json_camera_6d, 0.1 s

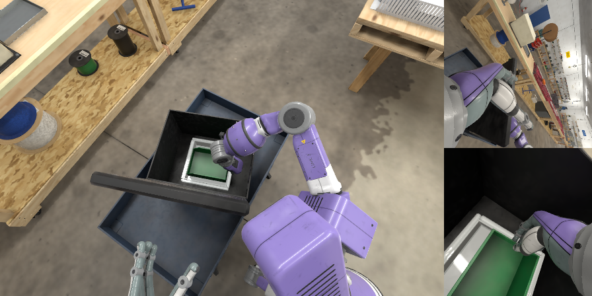R 27 83 1005, -34 25 91, 92 31 26, 0, tips 14 42 124, 23 57 123, 6 58 124, -10 43 56. L -95 186 368, 27 -90 34, 84 5 -54, 96, tips 15 12 123, 21 -106 124, 4 -106 125, -13 -107 122. Camera 1762, -6 -37 -93
{"right": {"position": [0.027, 0.083, 1.005], "rotation": [0.215, -0.916, 0.339, 0.915, 0.310, 0.256], "gripper": 0.000, "thumb": [0.014, 0.042, 0.124], "index": [0.023, 0.057, 0.123], "middle": [0.006, 0.058, 0.124], "ring": [-0.010, 0.043, 0.056]}, "left": {"position": [-0.095, 0.186, 0.368], "rotation": [-0.471, -0.426, -0.773, 0.841, 0.048, -0.539], "gripper": 0.096, "thumb": [0.015, 0.012, 0.123], "index": [0.021, -0.106, 0.124], "middle": [0.004, -0.106, 0.125], "ring": [-0.013, -0.107, 0.122]}}

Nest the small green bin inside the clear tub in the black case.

{"right": {"position": [0.024, 0.084, 1.011], "rotation": [0.215, -0.916, 0.339, 0.926, 0.301, 0.227], "gripper": 0.000, "thumb": [0.016, 0.056, 0.118], "index": [0.022, 0.051, 0.121], "middle": [0.005, 0.048, 0.120], "ring": [-0.010, 0.043, 0.056]}, "left": {"position": [-0.095, 0.186, 0.369], "rotation": [-0.471, -0.426, -0.773, 0.841, 0.049, -0.539], "gripper": 0.096, "thumb": [0.015, 0.012, 0.123], "index": [0.021, -0.106, 0.124], "middle": [0.004, -0.106, 0.125], "ring": [-0.013, -0.107, 0.122]}}
